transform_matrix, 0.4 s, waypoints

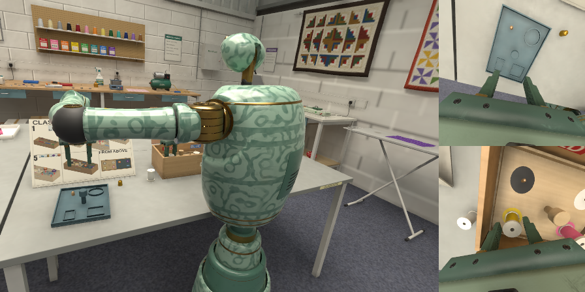R 499 -114 898, 0 0 -100, 0 -100 0, 46. L 521 342 993, 0 0 -100, -41 -91 0, 52. Base. Camera -305 781 1368, 48 -82 -31, -84 -53 10
right matrix: 1.000 -0.003 0.002 0.499 -0.003 -1.000 0.000 -0.114 0.002 0.000 -1.000 0.898; gripper: 0.046
left matrix: 0.910 -0.414 0.000 0.521 -0.414 -0.910 0.001 0.342 -0.001 -0.001 -1.000 0.993; gripper: 0.052
base: 0.000 0.000 0.000

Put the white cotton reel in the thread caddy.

right matrix: 0.993 0.120 0.005 0.500 0.120 -0.993 0.002 -0.109 0.005 -0.002 -1.000 0.956; gripper: 0.051
left matrix: 0.910 -0.415 0.000 0.521 -0.415 -0.910 0.001 0.342 0.000 -0.001 -1.000 0.992
